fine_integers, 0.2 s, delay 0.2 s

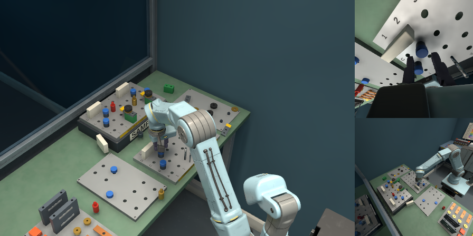R 552 -220 936, 0 -2 -100, -49 -87 1, 34. Base. Camera -138 662 2070, 42 -63 -66, -81 -59 4
55185,-21976,93613,30256,-7931,136,3352,0,0,0

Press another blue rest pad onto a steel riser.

59538,-14218,96228,30328,-7739,43,3352,0,5,1
